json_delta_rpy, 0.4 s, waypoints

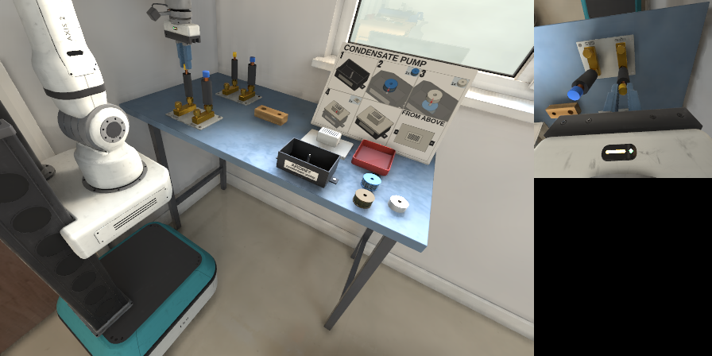R 412 58 967, 0 0 -100, 0 100 0, 14. Camera -177 -624 1222, 67 36 -64, 54 -84 9

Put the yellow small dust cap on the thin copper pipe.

{"arm": {"position": {"x": -0.4, "y": 0.0, "z": -1.6}, "rotation": {"roll": -0.1, "pitch": -0.2, "yaw": -0.1}, "grip": 0.06}}
